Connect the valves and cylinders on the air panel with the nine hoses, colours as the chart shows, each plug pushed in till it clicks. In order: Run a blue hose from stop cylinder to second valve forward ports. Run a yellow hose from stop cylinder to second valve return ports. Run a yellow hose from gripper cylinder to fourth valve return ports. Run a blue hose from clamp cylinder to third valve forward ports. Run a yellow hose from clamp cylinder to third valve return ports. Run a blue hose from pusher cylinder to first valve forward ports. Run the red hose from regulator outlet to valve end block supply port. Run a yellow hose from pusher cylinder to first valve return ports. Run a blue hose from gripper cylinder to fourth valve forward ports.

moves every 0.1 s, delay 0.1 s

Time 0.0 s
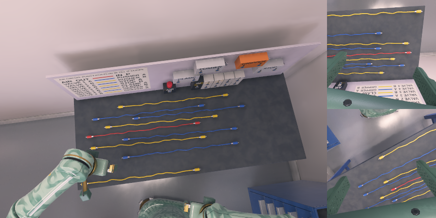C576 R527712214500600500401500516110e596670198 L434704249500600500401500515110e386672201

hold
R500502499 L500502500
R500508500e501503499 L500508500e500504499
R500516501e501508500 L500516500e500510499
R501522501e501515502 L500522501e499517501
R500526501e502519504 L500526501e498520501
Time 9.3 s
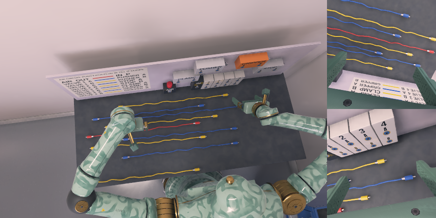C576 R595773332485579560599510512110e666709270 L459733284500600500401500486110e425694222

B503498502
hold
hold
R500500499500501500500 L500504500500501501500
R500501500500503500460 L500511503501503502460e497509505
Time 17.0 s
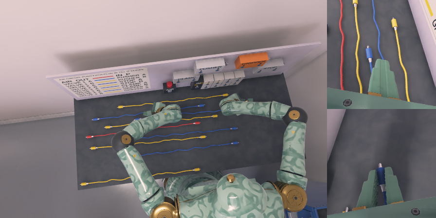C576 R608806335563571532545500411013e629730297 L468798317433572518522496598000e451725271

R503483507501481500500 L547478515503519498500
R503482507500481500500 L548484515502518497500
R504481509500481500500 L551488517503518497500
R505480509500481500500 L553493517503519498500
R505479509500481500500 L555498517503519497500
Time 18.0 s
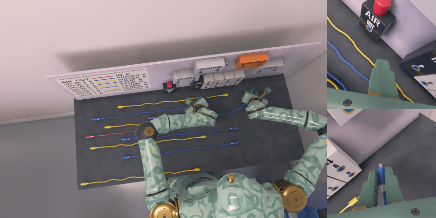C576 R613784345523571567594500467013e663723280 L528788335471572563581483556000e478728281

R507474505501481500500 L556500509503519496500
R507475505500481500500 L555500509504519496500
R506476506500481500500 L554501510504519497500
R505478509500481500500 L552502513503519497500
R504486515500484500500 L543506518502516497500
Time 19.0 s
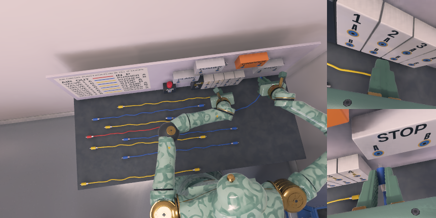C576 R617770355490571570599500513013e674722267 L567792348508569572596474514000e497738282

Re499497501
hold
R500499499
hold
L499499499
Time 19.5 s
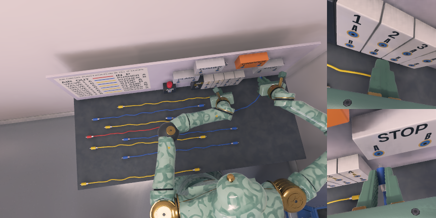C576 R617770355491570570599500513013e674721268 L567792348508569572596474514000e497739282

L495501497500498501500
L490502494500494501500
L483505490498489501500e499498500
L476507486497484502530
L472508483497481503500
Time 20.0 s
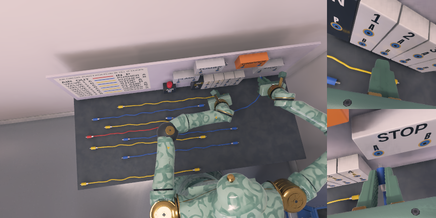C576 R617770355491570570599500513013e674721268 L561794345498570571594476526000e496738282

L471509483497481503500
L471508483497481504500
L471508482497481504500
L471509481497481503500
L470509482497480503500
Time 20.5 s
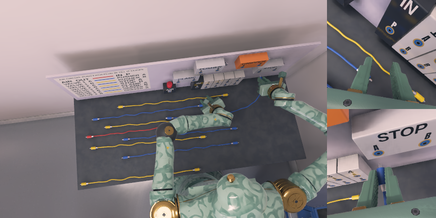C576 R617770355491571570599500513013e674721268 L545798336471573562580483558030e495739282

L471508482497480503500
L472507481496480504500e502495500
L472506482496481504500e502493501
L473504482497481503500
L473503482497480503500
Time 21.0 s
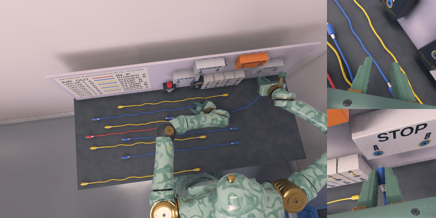C576 R617770355491571570599500513013e674721268 L530802327448573544555490583030e494738282

L474502482497480503500
L475501482497480503500
L476502482497480503500
L477507483496481503500
L478512484496483502500
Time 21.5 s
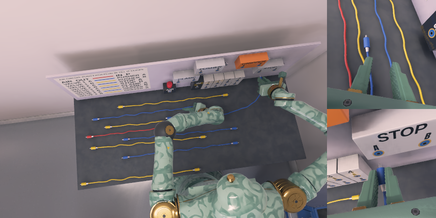C576 R617770355491570570599500513013e674721268 L516804318433572518522496597030e493734282

L486512489498489501500
L494511494499495501500
hold
L500501499500499500500
L500500500
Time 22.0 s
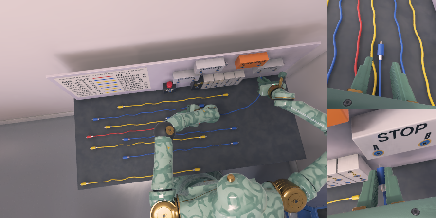C576 R617770355491571570599500513013e674721268 L511809314429571506508500600030e493736282

hold
L498501500500500500493
L483510501500501500500
L469519501
L471520501
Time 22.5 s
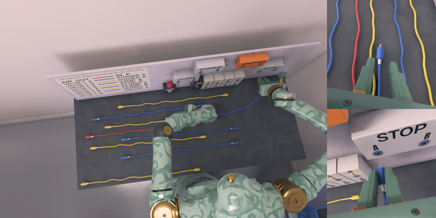C576 R617770355491570570599500513013e674721268 L506813314430571506509500600023e490737282

L482516501
L492508500
L497502500
L499499502
L500500503
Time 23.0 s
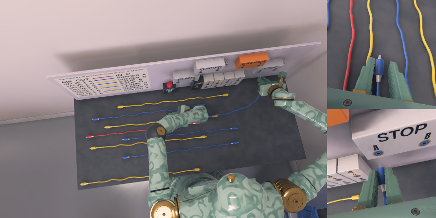C576 R617770355491571570599500513013e674721268 L499818315430571506509500600023e484742281

L501500502
L500501501
L500503500
L500506499
hold
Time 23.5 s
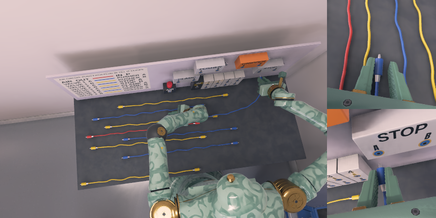C576 R617770355491571570599500513013e674721268 L499820316430571506509500600023e484743281

hold
hold
L500500500499500500493
L500500500499500500477
hold
L500499499
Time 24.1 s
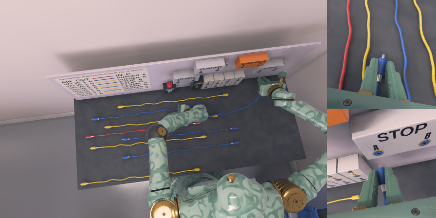C576 R617770355491571570599500513013e674721268 L499820316429570506509500600013e485744281

L500494499
L502486500501501499500
L508474503501506499500
L514464506502511499500
L518462509502514499500
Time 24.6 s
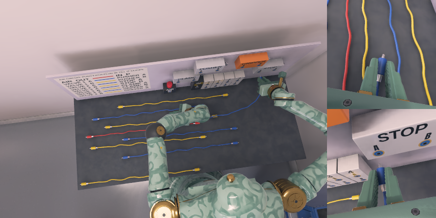C576 R617770355491571570599500513013e674721268 L501812317431571511515499599013e484739281

L520466511502517498500
L522470513503519498500e495489499
L523474514503519498500
L526479515503518497500
L530483517503518497500
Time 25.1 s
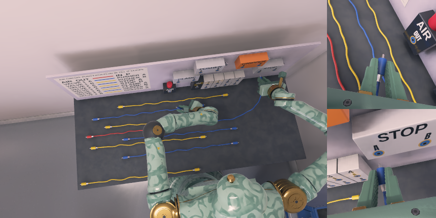C576 R617770355491571570599500513013e674721268 L514795324442573536547493588013e482730282

L534487519503519497500
L537491520503519497500
L538495519504519497500
L539498517504519497500
L539499515504519496500
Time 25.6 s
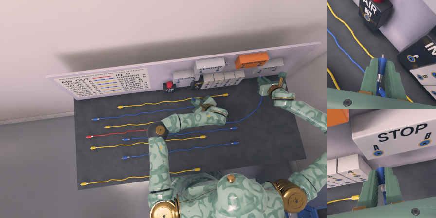C576 R617770355491571570599500513013e674721268 L533790334462573557574486566013e486733282

L539500513503519496500
L538501511503520497500
L537502509503520497500
L536503509503519496500
L536505511503519496500
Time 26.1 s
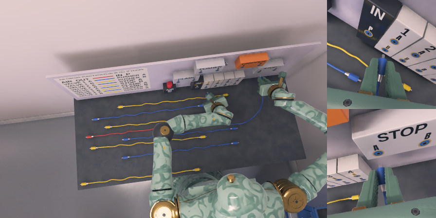C576 R617770355491571570599500513013e674721268 L554790341489571570591479536013e492738282

L531509518503517497500
L524512522502513497500
L514511518501508498500
L505506511501504499500
L501503505
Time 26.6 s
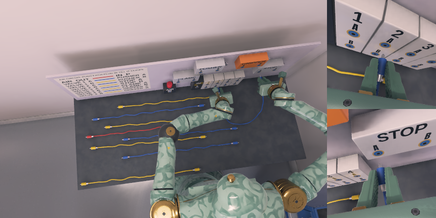C576 R617770355491571570599500513013e674721268 L567795350508569572596475513013e498743281

hold
hold
hold
R500499501 L499499500
R499499503 L499499502
R499500504 L499499503
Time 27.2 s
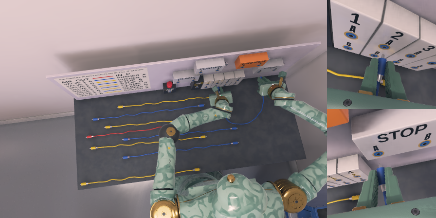C576 R617770356491571570599500513013e674721268 L567795351509568573596474512013e498743281

R499500505 L499499502500499500500
R499499505 L499499502
R499499505 L499499503
R499499505 L499499503
R499499505 L500499504
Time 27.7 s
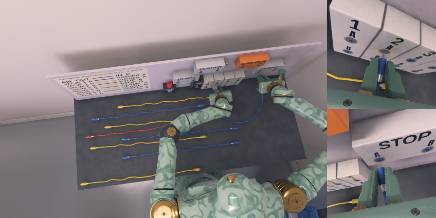C576 R616770359491571570599500513013e672720270 L566795353508568573596474513013e499743281

R499499505 L500499505
R499500505 L499499505
R499500505 L499500506
R499499506 L499500507
R499499508 L498500509
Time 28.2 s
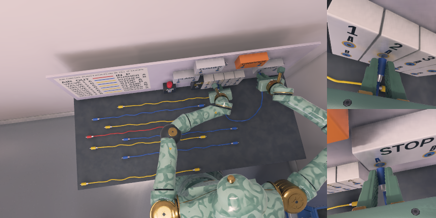C576 R616770361491571570599500513013e670720272 L566795355508569572596475513013e500743281

R498499510 L498500511
R498499511 L498500511
L498500511
R499499507 L499500507
R499499502 L499500503
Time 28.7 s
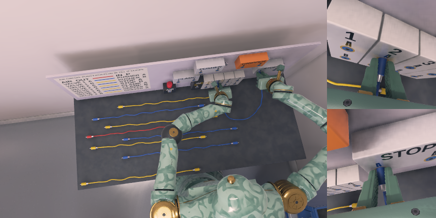C576 R616770363491572569599500513013e669720273 L566795356508569572596475513013e501743281

R500499499 L499500501
R500499498 L500500499
R500499498 L499500498
hold
L499500499
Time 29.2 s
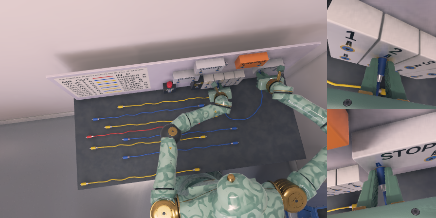C576 R616770363491571570599500513013e670720272 L566795356509568573596474513013e500743281

hold
R500499498500500500514 L499500499500500500514
hold
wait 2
R500499499 L501499499
R500496496 L500496496
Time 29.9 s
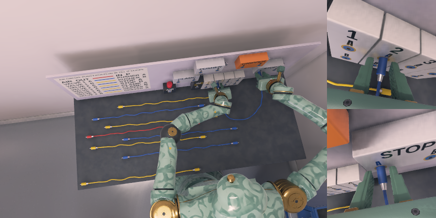C576 R616770362491570570599500513027e670720272 L566795356509568573596474513027e500744281

R500492491 L498492491500499500500
R499486483500502500500 L491486482499498500500
R495483477500504500503 L482483475499496501503e476486503
R485492479500509500500 L465490476499490501500e471488502
R476505485499514500500 L451503481498486502500
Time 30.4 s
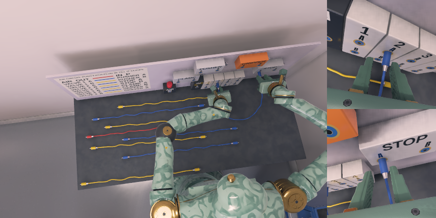C576 R615765355492570571599500510030e673719269 L562790349506569573595475516030e493740282

R472514488499516500500 L444510484497484502500
R473516488500517500500e467491528 L442510484497483503500
R475516486500516499500e464490527 L444509483497483503500
R476516485500516500500 L444508482497483503500
R478518484500517500500 L443508481496483503500
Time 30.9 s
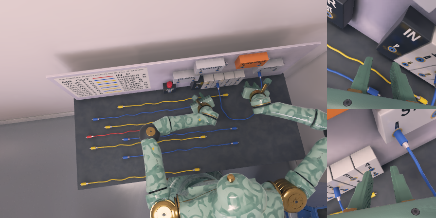C576 R602771348513571570598500482030e658715282 L533793340484571568588479543030e475739280

R479518484499516500500 L443507481497484502500
R479518483499516500500 L443507480497484502500
R480518482500516500500 L443507480497483503500
R480518482500516500500 L445507480497483503500
R480519482499516500500 L445507480497484503500e474494486
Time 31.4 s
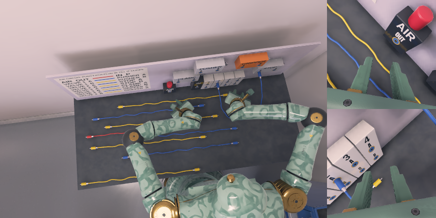C576 R590781340533570563588500453030e636714293 L502797329462573556571485568030e458738274

R479519481499516500500 L444507480497484503500
R478518481500516500500 L443507479497483503500
R478517482500516500500 L445507479497483502500
R479518482499516500500 L445506479497483502500
R479517482499516500500 L445505480497483503500
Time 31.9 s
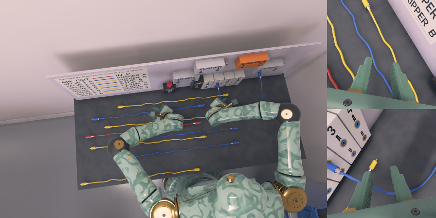C576 R577793330552570548567500426030e606716297 L469802318443574536546491589030e441736263

R478515482500516500500 L445504479498483503500
R478513482500516500500 L446503479498484502500
R479512482500516500500 L446501479497484502500
R479511483500516500500e473517493 L447501479497484503500
R479513483500515500500e479525494 L449503480498485503500
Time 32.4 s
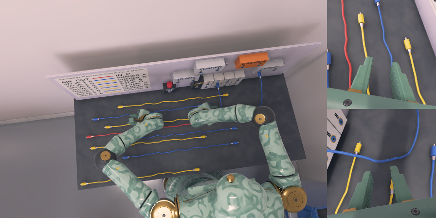C576 R565800320565570530542500409030e586723294 L439804307433573513517497599030e430736250

R483516486500512500500e484528495 L457508483498487502500
R488518490500509500500e489527495 L469512487498490501500
R494516494500505501500e495521497 L484511493499495501500
R498511497500502501500e499515499 L494508497500498501500
hold
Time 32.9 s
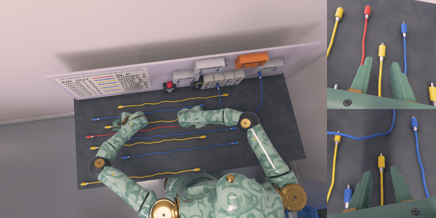C576 R557809315569570518525500403030e581734292 L422809300430571499499500600030e427737246

R500501500
hold
hold
R512506503500501500496 L489507500500501500496
R524514507 L477515501500502500500
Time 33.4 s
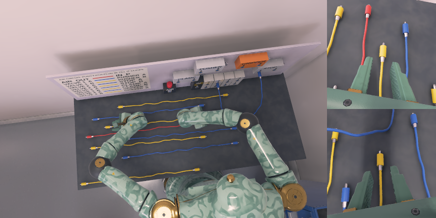C576 R558810315569571517524500403030e581736292 L421810300429571499499500600030e427738246

R526519508500501500500 L474519501501502500500
R521519507500501500500 L478519500
R512514504500501500500 L487515499500501500500
R504510501 L496510500500501500500
L500505500
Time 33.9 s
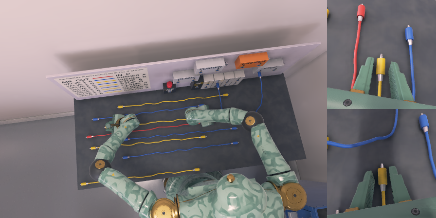C576 R568819318569571516522500402026e589742294 L411819301429571500501500600026e426742244

R500501499
hold
hold
R500500499499500500490 L500500499500500500490
R500499499499500500474 L500500499500500500474
hold
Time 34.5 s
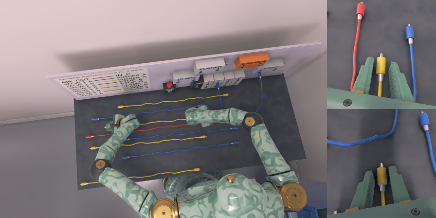C576 R568820318569571516522500403016e589743294 L411820301429570501501500600019e426743244

R500498500 L500499499
R499492500 L500493499
R499485500500499500500 L503485500500500499500
R501477501500496500500 L515473504502503499500e496485497
R504472503501493500500 L527465508504507498500
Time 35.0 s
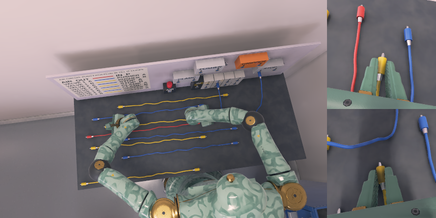C576 R568815318569571516524499403013e590737295 L412816301430571502502499600013e425739243

R507473504501490500500 L536464511505510497500
R508476505500487500500 L543466514505512497500
R509479506499486500500 L546469515505513496500
R511480507500486500500 L548471516506513496500
R515479508500486500500 L550475516507514496500
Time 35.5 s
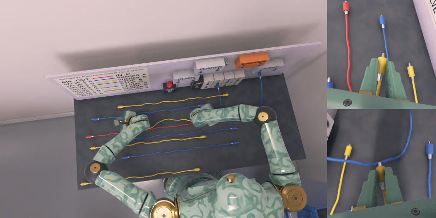C576 R571803321564571530543500410013e598728297 L431799307436574521520490597013e424734242

R518478509500486500500e534489503 L552479517506514495500e508491514
R521477509500485500500e539491501 L553485518506514495500e511493518
R524477510500485500500 L555490518506514495500e514499520
R527478510501486500500 L555496517506514495500e515502521
R528478510501486500500 L556500517506514494500
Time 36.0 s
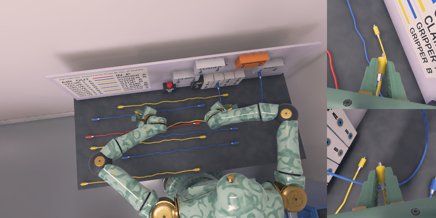C576 R582791325552572546566500425013e618722298 L460789316451575545544476587013e430731251

R529479511500486499500 L556501518506514494500
R530479512500486499500 L556501518507514495500
R531479512501486500500 L557501518507514495500
R530480512501486500500 L557500518506514494500
R529482512501485500500 L556499518506514494500
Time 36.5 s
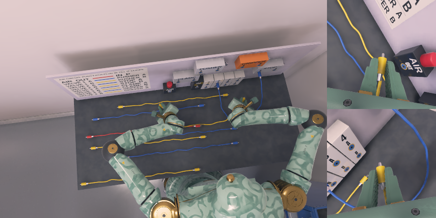C576 R598780331538571559584500446013e646722290 L491789326472572563561462570013e442734264

R529483512501485500500 L556498518507514494500e525506517
R530484512500485499500 L556499517507514495500
R529485513500485499500 L557501517506515495500
R529488515500485500500 L556506515506515494500
R529490516500485500500 L555510513506515494500
